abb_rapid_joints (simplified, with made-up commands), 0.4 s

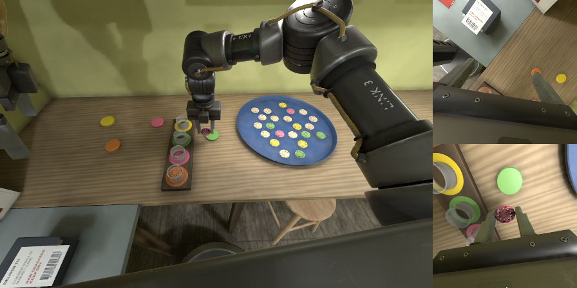R joints 106 1 -113 80 -70 19 0, 558 -36 86, 1 0 -100, -17 -98 0, 39. L joints 156 25 -133 122 -77 49 93, 383 305 327, -11 28 -95, 93 36 0, 110. Torso joints 654. Base. Head -9 52. Camera 125 -11 544, 61 -9 -78, -15 -99 0
T_ROB_R: MoveAbsJ [105.9,0.7,-112.9,80.2,-70.1,19.1,-0.3], v10, fine, tool0;
T_ROB_R: g_MoveTo 38.7;
T_ROB_L: MoveAbsJ [156.1,24.6,-132.8,121.7,-77.0,49.0,92.7], v10, fine, tool0;
T_ROB_L: g_MoveTo 110.0;
Set_torso [654.4];
Set_base [0.0,0.0,0.0];
Set_head [-8.7,51.6];

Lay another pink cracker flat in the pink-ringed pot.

T_ROB_R: MoveAbsJ [106.8,-9.2,-111.8,80.4,-68.1,20.1,10.4], v300, fine, tool0;
T_ROB_R: g_MoveTo 36.7;
T_ROB_L: MoveAbsJ [156.1,24.6,-132.8,121.7,-76.9,48.9,92.8], v10, fine, tool0;
